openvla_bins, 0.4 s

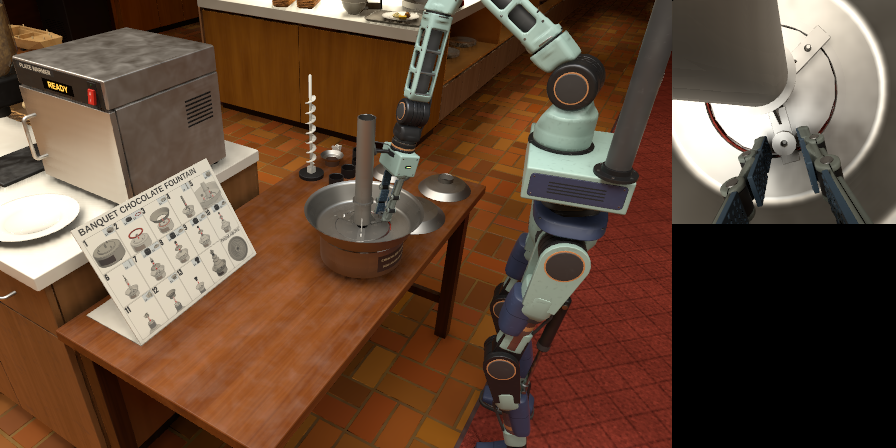R 132 -37 1498, -22 86 46, -39 -51 77, 32. Base. Camera 923, 1 -84 -54

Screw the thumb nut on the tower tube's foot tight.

128 127 129 128 80 97 60 128 128 128
